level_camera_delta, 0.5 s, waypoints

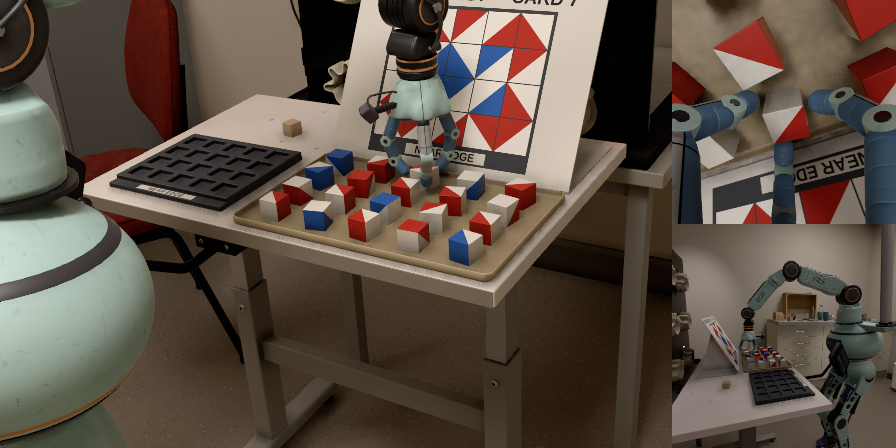R 81 556 1261, 1 100 0, -3 0 100, 45, tips 0 -31 146, 27 15 147, -27 15 147. Base. Camera 1312, -4 45 89, 100 9 0

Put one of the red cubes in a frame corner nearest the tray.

R500500500500500500476t500505500i493496500m505497500 B500500500
